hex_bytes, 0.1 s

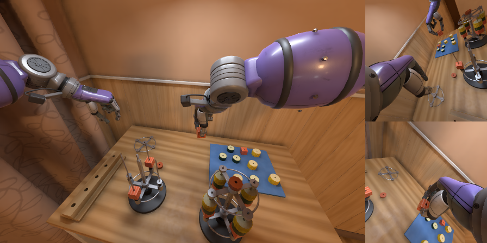R 62 278 353, 0 100 0, -10 0 99, 24, tips 15 28 124, 23 67 125, 6 67 125, -10 42 56. L -261 272 409, 10 99 13, -92 14 -36, 10, tips 15 -29 124, 15 -65 125, 7 -43 74, -10 -40 66. Base. Camera 533, 0 57 82, 100 0 0

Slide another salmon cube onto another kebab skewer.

8E37A27E980E80287CE7A800800800800800800800800800800800800800800800800800800E64800800800800800800800800800800800800800800800
